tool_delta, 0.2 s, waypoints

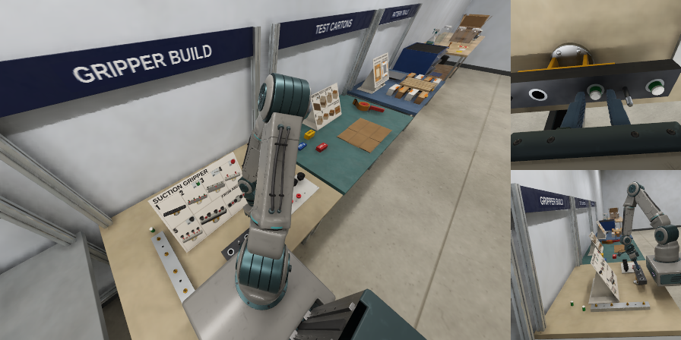R 29 718 356, 23 94 -25, 74 0 67, 30. Base. Camera 827, 0 73 68, 100 0 0

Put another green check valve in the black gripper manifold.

R502489465500500500500 B500500500
